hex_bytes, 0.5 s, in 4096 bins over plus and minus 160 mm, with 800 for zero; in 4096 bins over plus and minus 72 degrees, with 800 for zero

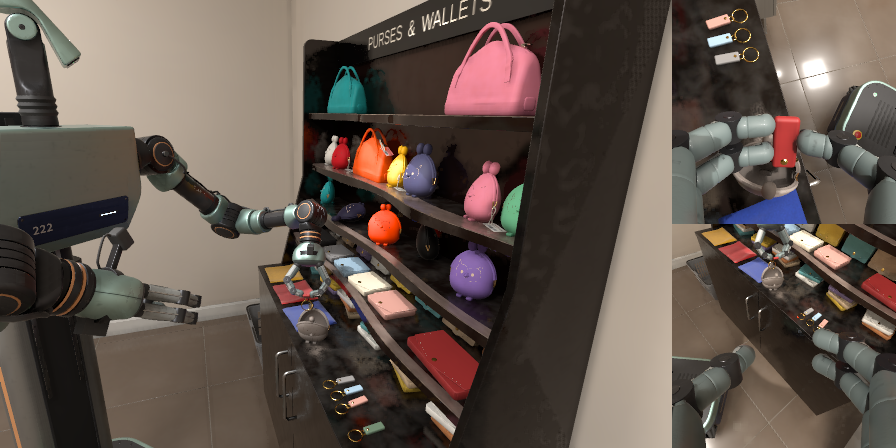R -233 276 501, 36 56 75, 93 -14 -34, 46, tips 0 -32 145, 12 31 147, -12 31 147. L -71 474 930, -2 84 -54, -100 -4 -3, 15, tips 0 18 129, 12 -14 130, -12 -15 130. Camera 630, 0 28 96, 100 -1 0

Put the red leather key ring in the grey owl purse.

801804805800800800A2B8008008008008008008008008006BA75E81F7718D091AFFB80080080080081180880080F809
